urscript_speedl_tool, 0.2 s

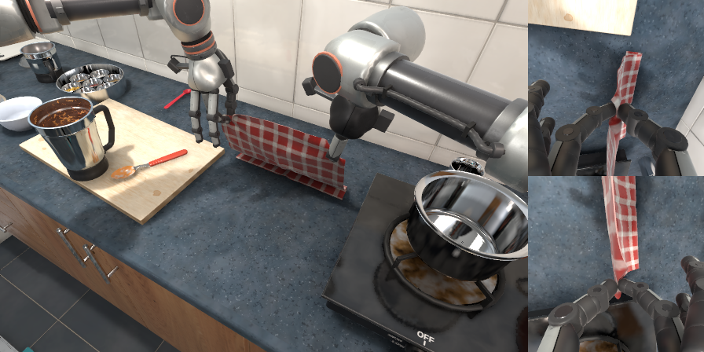R 143 384 468, -5 97 25, 49 -19 85, 0, tips 0 -7 146, 23 77 145, 0 9 148, -23 77 145. L -74 384 591, 24 97 9, 48 -20 86, 0, tips 0 11 146, 23 -78 145, 0 -6 148, -23 -78 145. Camera 1418, 1 69 72, 100 -1 0

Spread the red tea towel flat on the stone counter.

speedl(in_tool([-0.013, -0.151, 0.093, 0.16, -0.09, -0.12]), a=5) # right
rq_move(255) # right
set_thumb([0.000, 0.000, 0.000]) # right
set_index([0.000, 0.000, 0.000]) # right
set_middle([0.000, 0.000, 0.000]) # right
set_ring([0.000, 0.000, 0.000]) # right
speedl(in_tool([0.016, -0.151, 0.087, 0.13, 0.08, 0.11]), a=5) # left
rq_move(255) # left
set_thumb([0.000, 0.000, 0.000]) # left
set_index([0.000, 0.000, 0.000]) # left
set_middle([0.000, 0.000, 0.000]) # left
set_ring([0.000, 0.000, 0.000]) # left
